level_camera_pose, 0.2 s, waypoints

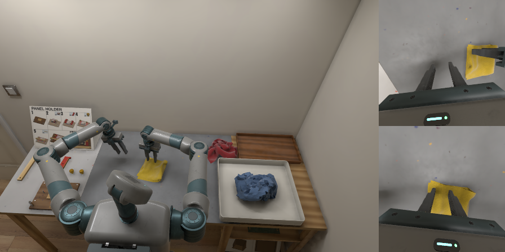R -231 1321 1013, 0 100 0, 96 0 -27, 41. L -423 1268 1034, 26 97 -1, 95 -26 -18, 44. Base. Camera 1349, 1 70 71, 100 -2 0
R442830503500600500596500473041 L394817508526597499595474482044 B500500500

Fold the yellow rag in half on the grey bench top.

R439827496500600500596500474041
